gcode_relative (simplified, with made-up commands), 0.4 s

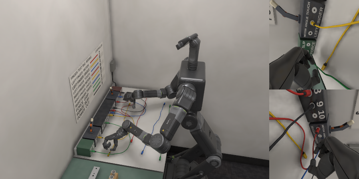R 489 -230 40, -1 -65 -76, 100 -4 2, 7, tips 18 31 106, 18 63 108, 6 44 74, -10 40 66, -22 39 59. L 485 386 40, 10 64 -77, -99 13 -2, 7, tips 18 -31 106, 18 -63 108, 7 -43 75, -10 -40 66, -22 -39 59. Base. Camera 14 1551 1296, 20 -83 -53, -97 -23 -1

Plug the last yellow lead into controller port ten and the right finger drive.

T1 G91 G1 X0.9 Y-0.4 Z-3.6 A0.0 B0.0 C0.0 S7.3
T2 G91 G1 X-0.2 Y-0.1 Z-3.2 A0.0 B0.0 C0.5 S6.5
